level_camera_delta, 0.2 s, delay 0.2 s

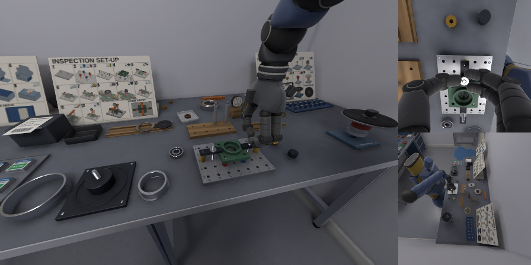R 165 246 325, 0 100 0, 18 0 -98, 7, tips 0 -18 159, 15 9 159, -15 15 160. Base. Head -3 34. Camera 318, 0 56 83, 100 0 0

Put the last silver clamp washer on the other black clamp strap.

R501501500500500500502t500498500i500502500m500502500 B500500500
